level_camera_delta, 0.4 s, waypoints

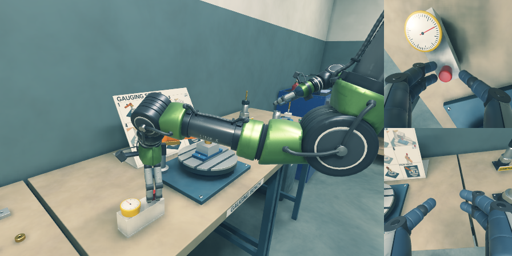R 405 187 995, -62 57 53, 65 0 76, 39, tips 0 -29 146, 12 27 146, -12 28 147. L -98 355 516, 3 100 -8, -33 8 94, 35, tips 0 26 146, 12 -26 146, -12 -25 146. Base. Camera 427, 1 31 95, 100 -3 0

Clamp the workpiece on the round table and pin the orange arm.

R500500500500500500501t500500500i500500500m500500500 L500500500500500500490t500494499i500504500m500504500 B500500500
